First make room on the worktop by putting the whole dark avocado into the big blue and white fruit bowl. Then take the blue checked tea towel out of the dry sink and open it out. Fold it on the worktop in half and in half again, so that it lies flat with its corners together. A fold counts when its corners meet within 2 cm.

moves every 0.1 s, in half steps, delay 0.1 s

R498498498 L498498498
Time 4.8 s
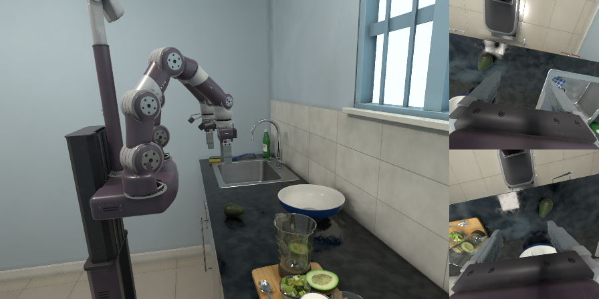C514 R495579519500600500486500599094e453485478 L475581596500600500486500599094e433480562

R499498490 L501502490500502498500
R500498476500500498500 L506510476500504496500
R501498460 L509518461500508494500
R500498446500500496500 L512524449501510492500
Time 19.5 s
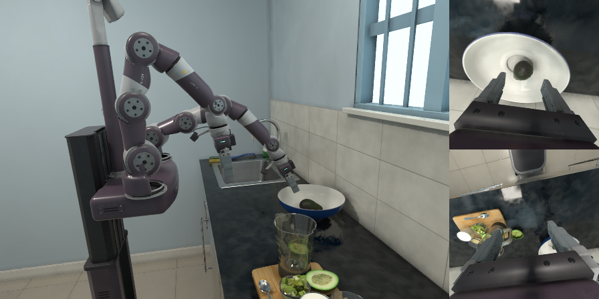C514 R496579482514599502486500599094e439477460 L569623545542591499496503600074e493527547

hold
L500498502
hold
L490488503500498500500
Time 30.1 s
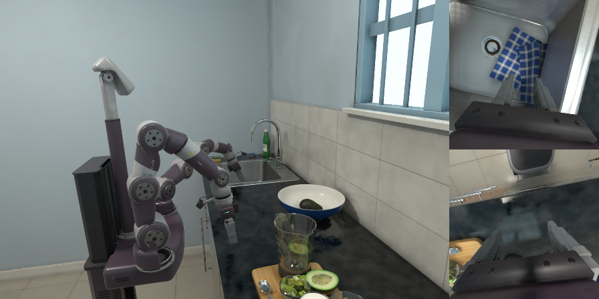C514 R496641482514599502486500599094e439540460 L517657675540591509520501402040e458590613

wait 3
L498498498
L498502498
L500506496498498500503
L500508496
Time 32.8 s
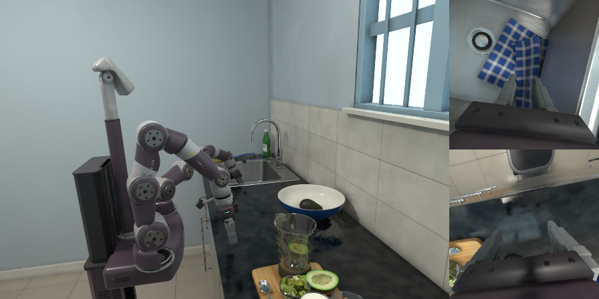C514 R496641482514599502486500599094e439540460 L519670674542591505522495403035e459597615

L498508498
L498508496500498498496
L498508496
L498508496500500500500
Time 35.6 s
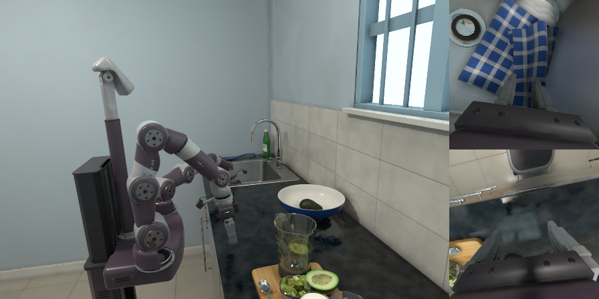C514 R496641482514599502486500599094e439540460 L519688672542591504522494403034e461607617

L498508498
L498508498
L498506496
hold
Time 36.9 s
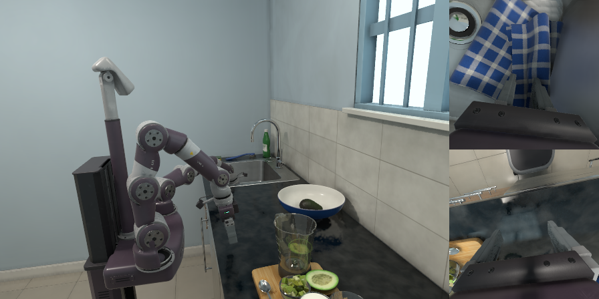C514 R496641482514599502486500599094e439540460 L520692672542591504522494403034e461611617

L499510494
L498508496
L498498498
hold
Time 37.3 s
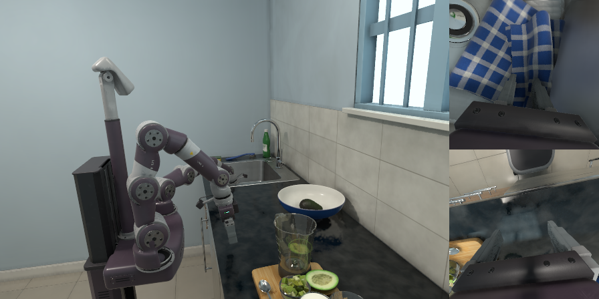C514 R496641482514599502486500599094e439540460 L520694671542590504522494403034e461612617

hold
hold
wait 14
L496502496
L496504496
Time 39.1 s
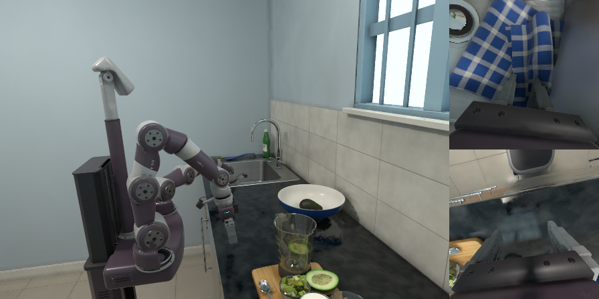C514 R496641482514599502486500599094e439540460 L520694671542591504522494403034e461611617

L498506498
L498508498
L498508496
L498510496
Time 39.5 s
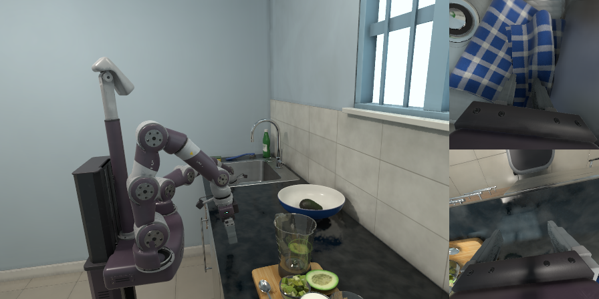C514 R496641482514599502486500599094e439540460 L520695672543590504522494403034e461612617

L499512494
L498496498
hold
hold
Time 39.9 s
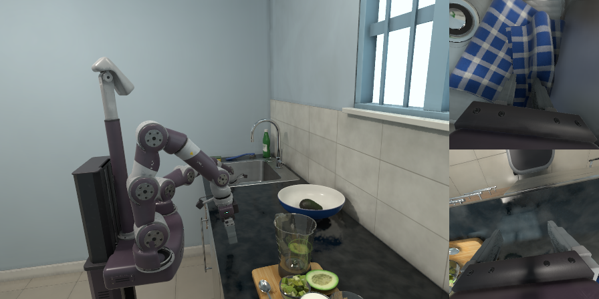C514 R496641482514599502486500599094e439540460 L520694672542590504522494403034e461612617

L498500496
hold
hold
L498500496498500500500
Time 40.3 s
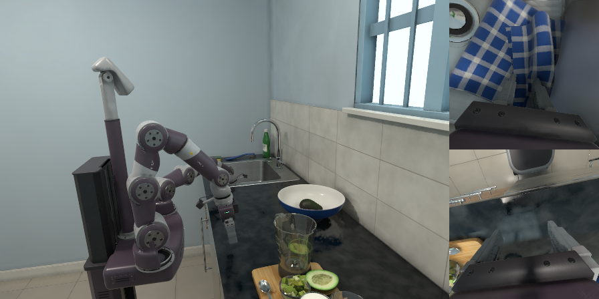C514 R496641482514599502486500599094e439540460 L520694671542590504522494403034e461612617

L499502494496502500500
L499504494494502500500
L499504494494500500500
L499502492494502500500
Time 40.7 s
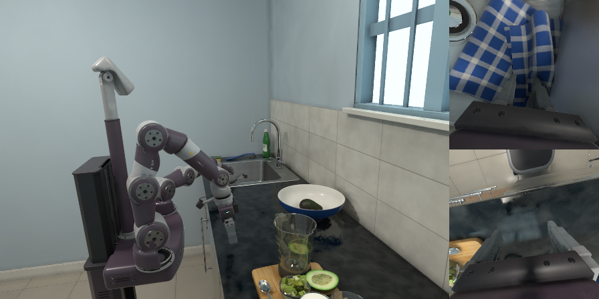C514 R496641482514599502486500599094e439540460 L520695671543590501522490403034e461614617

L497504492494502500500
L497504494494502500500
L499504494494502500500
L499504494
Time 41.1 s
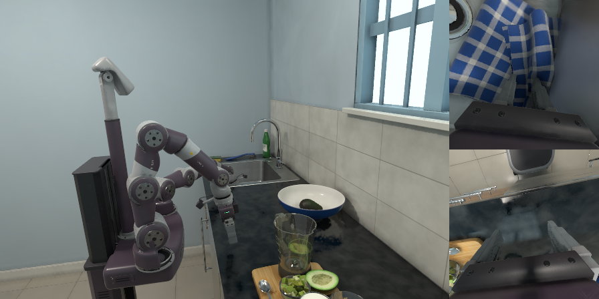C514 R496641482514599502486500599094e439540460 L520695670543590496520486403034e460617618

L497504494
hold
L498506496
hold
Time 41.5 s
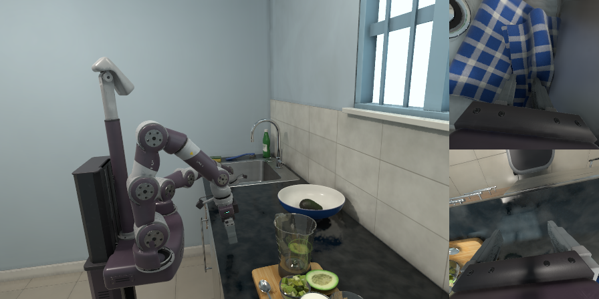C514 R496641482514599502486500599094e439540460 L520695670543590495520485403034e460618618

L498504496498500502500
hold
L498506496
hold
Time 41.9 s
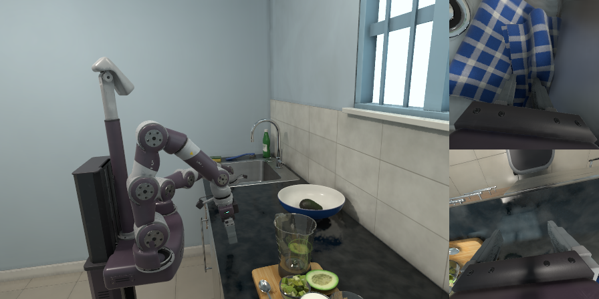C514 R496641482514599502486500599094e439540460 L520695670543590495520485403034e460620618

hold
L498506496500500500495
hold
L496504496
hold
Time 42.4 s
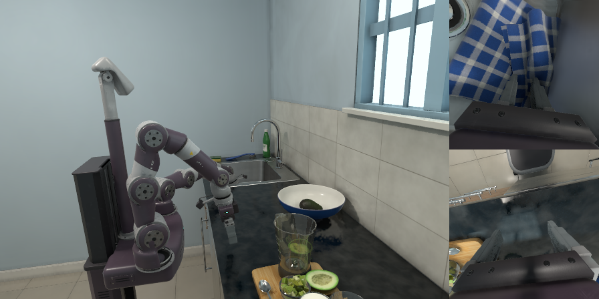C514 R496641482514599502486500599094e439540460 L520695670543590495520485403029e460620618

L498504498500500500496
hold
hold
hold
L498504498500500502496
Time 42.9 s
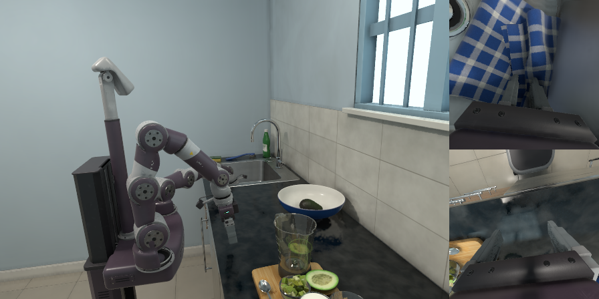C514 R496641482514599502486500599094e439540460 L520695670544590495520484403026e460620618

hold
hold
L498504498502500500500
L498504498502500500495
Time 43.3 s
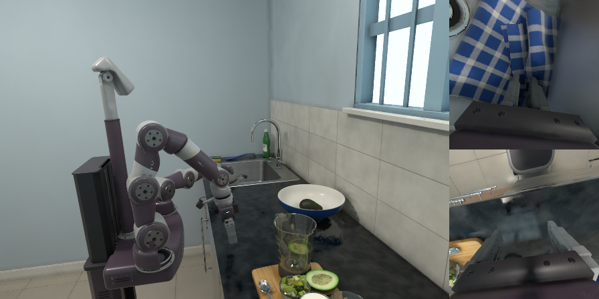C514 R496641482514599502486500599094e439540460 L520695670543590494520484403022e460620618

hold
L498502498
L498504498
L498504498500500500495
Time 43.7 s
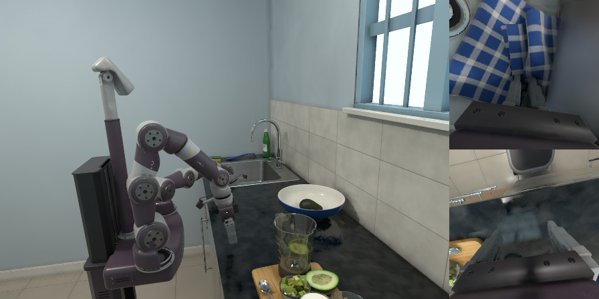C514 R496641482514599502486500599094e439540460 L520695670543590495520485403018e460619618

hold
hold
hold
L498504498500500500496
hold
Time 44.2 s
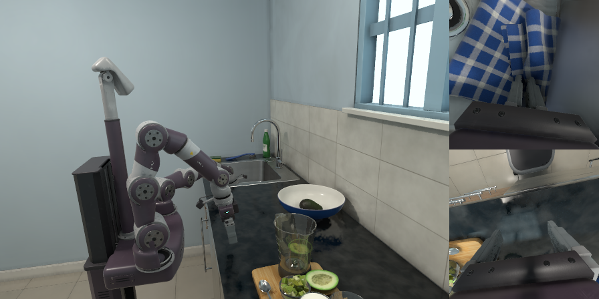C514 R496641482514599502486500599094e439540460 L520695669543590495520484403010e460619618

hold
hold
L498504498500500502497
L496504498500500502505
L496504498502500500497
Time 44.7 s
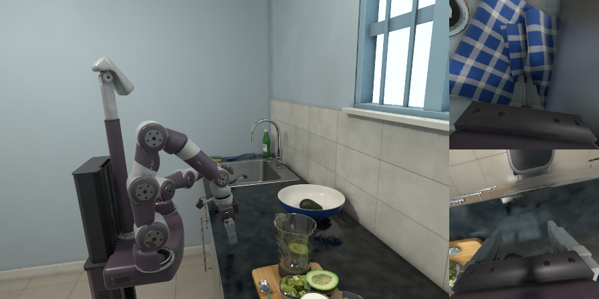C514 R496641482514599502486500599094e439540460 L520695669543590494520484403004e460620618

hold
L498504498
L498502498500500500506
L498504498
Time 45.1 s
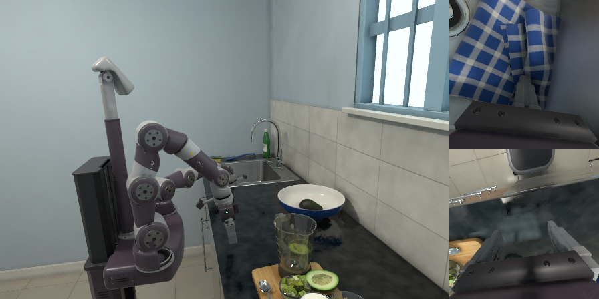C514 R496641482514599502486500599094e439540460 L520695669543590495520485403000e460619618

hold
hold
hold
L498504498
hold
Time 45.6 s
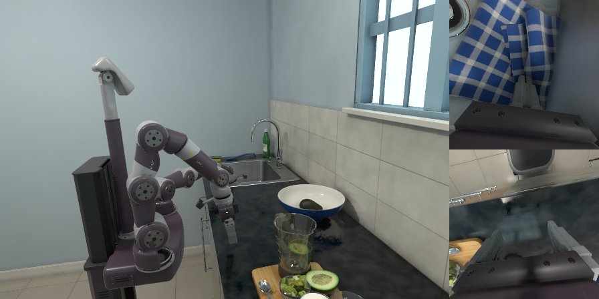C514 R496641482514599502486500599094e439540460 L520695670543590495520485403002e460619618

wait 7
L498506496
hold
L498504498
hold
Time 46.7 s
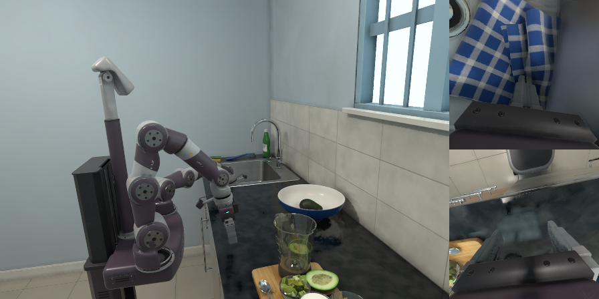C514 R496641482514599502486500599094e439540460 L520695670543590495520485403002e460619618

hold
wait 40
L498498498
L496490500502500500500
L494478500
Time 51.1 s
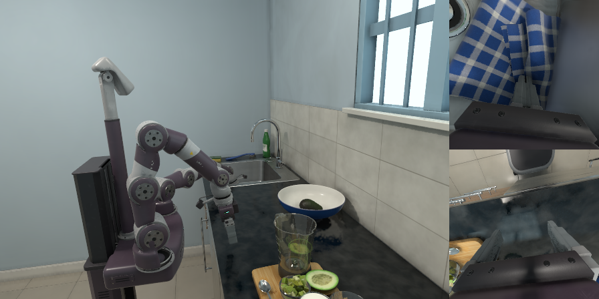C514 R496641482514599502486500599094e439540460 L520695670543590495520485403002e460619618

L494466501504498498500
L496456504506498499495
L496446506508498499500
L494444505508498499500
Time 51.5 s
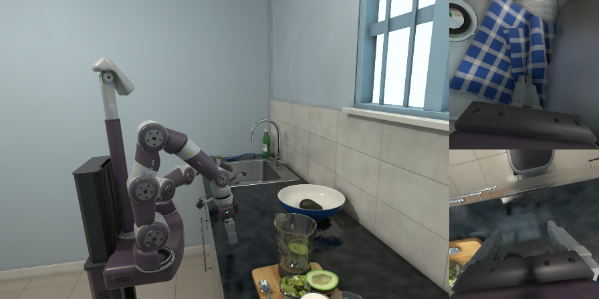C514 R496641482514599502486500599094e439540460 L519689671544590498521488403002e460610618

L494446503506500499500
L496452504506500499500
L496460504
L496470500502498500500
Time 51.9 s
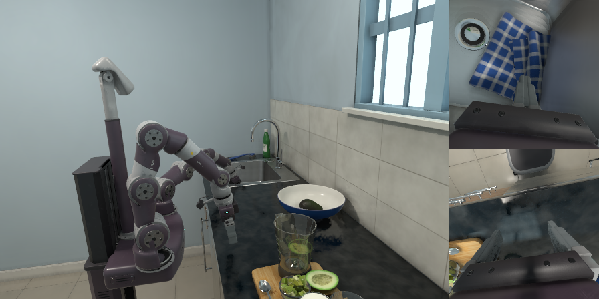C514 R496641482514599502486500599094e439540460 L518678672545589504522493403000e458599616

L498480498502498500500
L500488498502500500500
hold
hold
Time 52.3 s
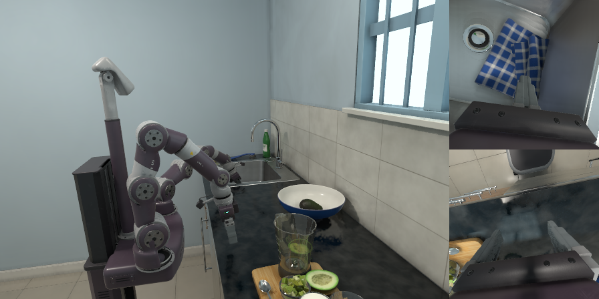C514 R496641482514599502486500599094e439540460 L518674672545589505523494403000e458595615

hold
L498500496500500500514
L500504496498500500508
L502506496
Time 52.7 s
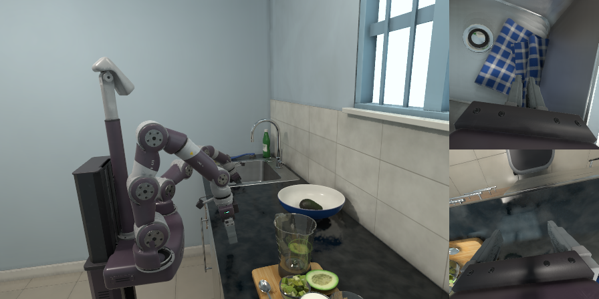C514 R496641482514599502486500599094e439540460 L518674672545589505523494403012e458595615

L502508494498500500509
L502508494498500500500
L502506494498500500524
L502506494498500500500
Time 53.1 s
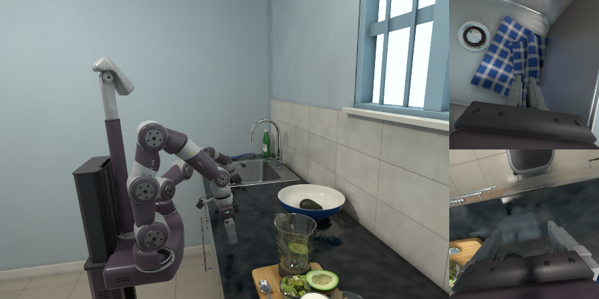C514 R496641482514599502486500599094e439540460 L519676672545589503522492403028e459597616

L502508494498500500500
L502508494496500500500
L502506496
L500508496498500500500
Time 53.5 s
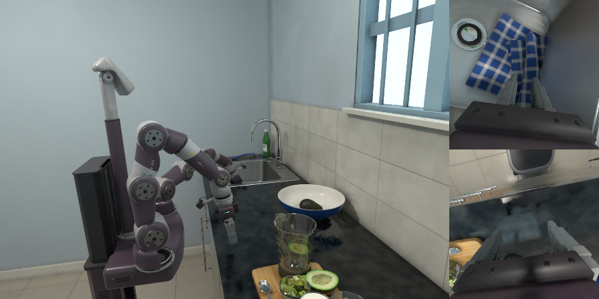C514 R496641482514599502486500599094e439540460 L520679671545589501522490403030e459600616

L500508494498500500516
L502506494498500500500
L500506494498502500500
L500508494498502500500
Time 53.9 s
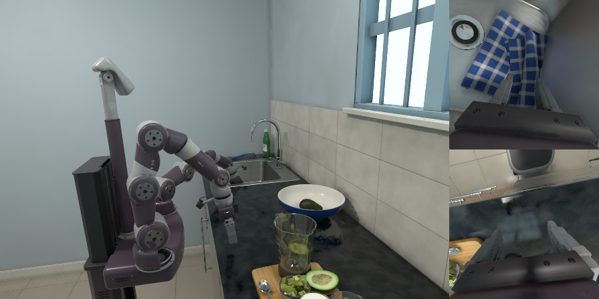C514 R496641482514599502486500599094e439540460 L520681670545589500522488403046e460602616

L500508496498500500500
L502508496498500500500
L500508496498500500506
L500508496498500500500
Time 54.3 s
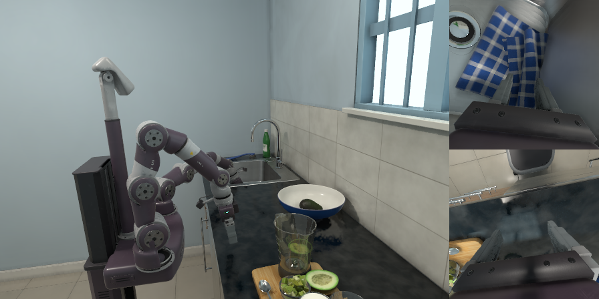C514 R496641482514599502486500599094e439540460 L521683669545589498522487403046e460605617

L500508496
L502508496498500500500
L502508496
L500508498
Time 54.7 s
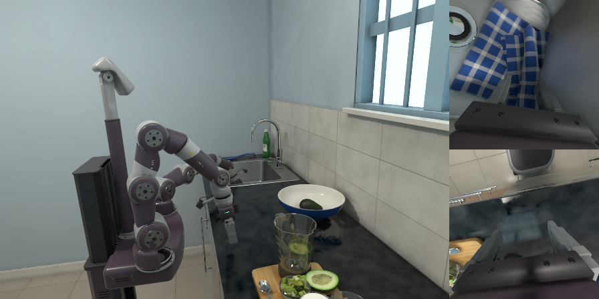C514 R496641482514599502486500599094e439540460 L521686669545589496522485404052e461609617

L500508498
L500508496
L500508496
L500510498
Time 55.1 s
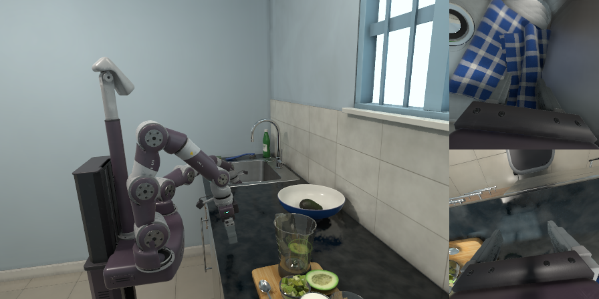C514 R496641482514599502486500599094e439540460 L522688669545589496522485404052e461611617

L500510498
L500508498
hold
hold
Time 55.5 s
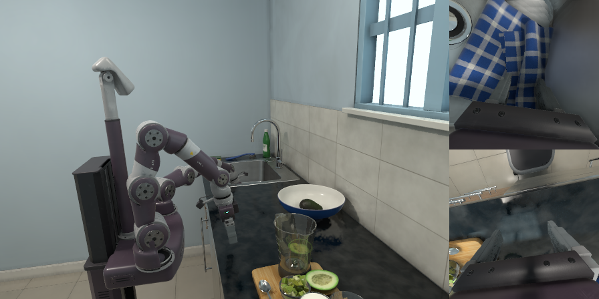C514 R496641482514599502486500599094e439540460 L522691669545589496522485404052e461613617

L498498498
hold
hold
L498500498
L498502498
